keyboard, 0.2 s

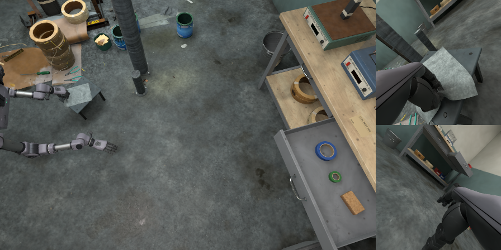R -606 1902 579, 38 91 -15, 91 -39 -10, 96, tips 15 -12 123, 26 105 124, 5 106 125, -16 106 122, -40 102 103. L -1063 1966 1060, 0 100 0, -94 0 -33, 0, tips 14 -42 121, 21 -56 125, 5 -55 124, -11 -53 122, -30 -54 110. Base. Camera 2186, 0 93 38, 100 0 0

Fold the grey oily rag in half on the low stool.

L> d14 r23 w5 thumb 1 -2 -1 index 0 1 0 middle 0 3 -1 ring 0 1 0 little 0 1 0
